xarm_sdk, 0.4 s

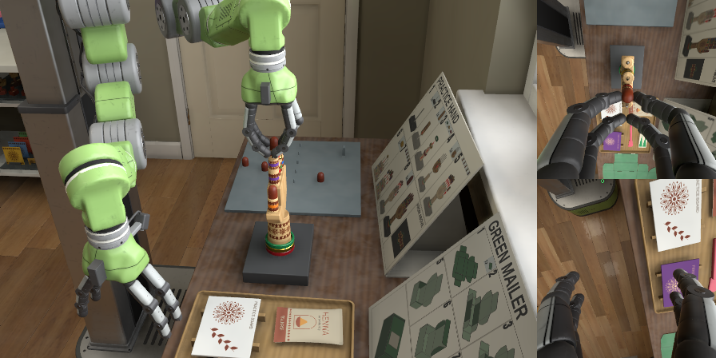R 200 -564 135, 0 1 -100, 98 -20 -1, 126, tips 18 -74 147, 18 74 147, -18 74 147, -18 -74 147. L 400 -288 286, 0 0 -100, 100 0 0, 12, tips 19 15 146, 18 -13 146, -18 -8 146, -18 7 146. Base. Camera 533 -1164 771, -14 84 -53, 99 13 -5
right.set_servo_cartesian([200.5, -564.1, 134.6, -179.7, -0.5, 78.3])
right.set_gripper_position(850)
right.move_thumb(18.4, -73.8, 146.7)
right.move_index(18.4, 73.7, 146.7)
right.move_middle(-18.4, 73.7, 146.7)
right.move_ring(-18.4, -73.7, 146.7)
left.set_servo_cartesian([399.9, -287.7, 286.2, 179.8, 0.0, 89.9])
left.set_gripper_position(79)
left.move_thumb(18.8, 14.7, 145.8)
left.move_index(18.4, -13.0, 146.1)
left.move_middle(-18.4, -7.8, 146.4)
left.move_ring(-18.4, 7.4, 146.3)
base.move(0.0, 0.0, 0.0)

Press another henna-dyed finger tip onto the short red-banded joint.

right.set_servo_cartesian([200.4, -564.1, 134.5, -179.7, -0.5, 78.3])
right.move_index(18.4, 73.6, 146.7)
right.move_middle(-18.4, 73.6, 146.7)
left.set_servo_cartesian([400.6, -288.2, 285.5, 179.8, 0.0, 89.9])
left.set_gripper_position(129)
left.move_thumb(18.8, 19.1, 146.1)
left.move_index(18.4, -17.1, 146.7)
left.move_middle(-18.4, -11.9, 146.7)
left.move_ring(-18.4, 11.5, 146.6)
